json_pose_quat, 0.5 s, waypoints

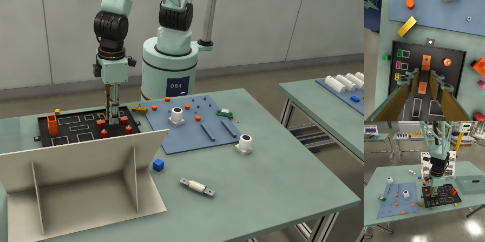R 555 -449 854, 0 0 -100, 100 1 0, 32. Base. Camera 1671 -719 1617, -74 37 -56, 38 92 10
{"arm": {"position": [0.555, -0.449, 0.854], "rotation": [0.000, 0.705, 0.709, 0.000], "gripper": 0.032}, "base": [0.000, 0.000, 0.000]}

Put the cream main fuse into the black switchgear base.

{"arm": {"position": [0.589, -0.434, 0.910], "rotation": [0.002, 0.731, 0.683, 0.001], "gripper": 0.044}}
